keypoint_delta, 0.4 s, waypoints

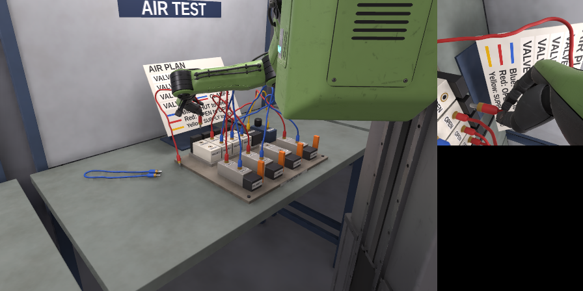R -69 311 1047, 60 60 53, -69 5 72, 0, tips 22 39 124, 22 57 125, 6 32 89, -10 39 106. Base. Camera 1361, 0 39 92, 100 0 0

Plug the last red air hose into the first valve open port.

R500518500503501497497501503t498506498i499493497m500501503r501498498 B500500500
